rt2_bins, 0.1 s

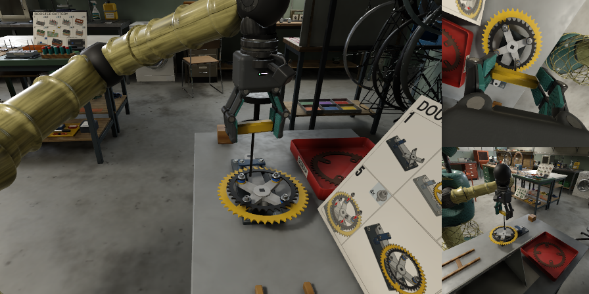R 542 -498 1070, 0 0 -100, -71 71 0, 79. Base. Camera 75 -714 1312, 74 47 -48, 53 -85 0

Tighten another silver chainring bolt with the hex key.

0 128 132 127 128 128 126 98 128 128 128
